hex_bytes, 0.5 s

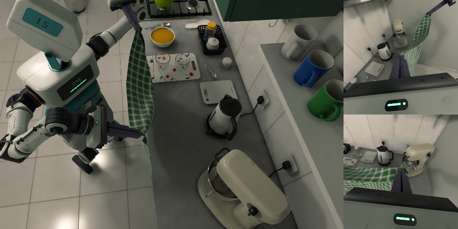R -85 757 357, 81 57 12, 15 -1 -99, 3. L -121 759 907, 51 47 -72, -82 0 -57, 3. Camera 1237, 5 86 50, 100 -5 0

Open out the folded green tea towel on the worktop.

800800800800800800F7B800800800800800800F54
